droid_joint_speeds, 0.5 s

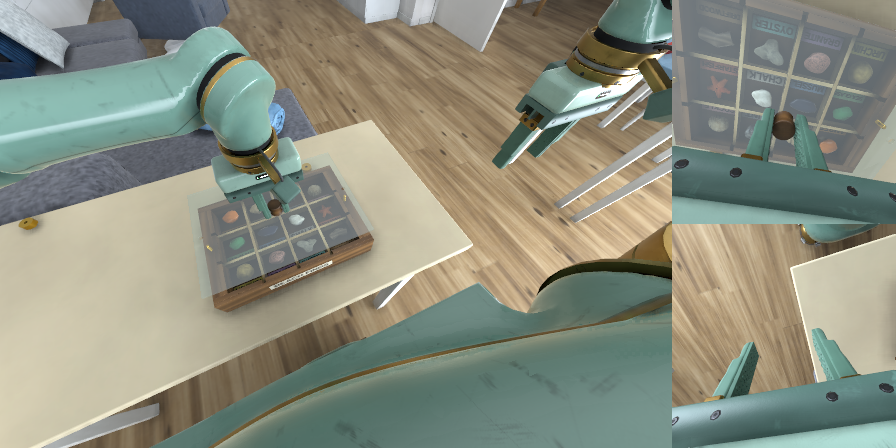R joints 90 100 -55 135 153 -129 -94, 320 -408 978, 0 0 -100, 5 100 0, 62. L joints 107 10 -91 103 -122 109 58, 435 -18 898, 0 1 -100, -1 100 1, 23. Torso joints 214. Base. Camera 184 -27 1230, 46 -20 -86, -40 -92 0

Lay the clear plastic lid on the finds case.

[0.00, 0.00, 0.00, 0.00, 0.00, 0.00, -0.01, 0.44, -0.03, 0.00, -0.01, 0.03, -0.02, -0.02, 0.04, 1.00, 0.000, 0.000, 0.000, 0.000]
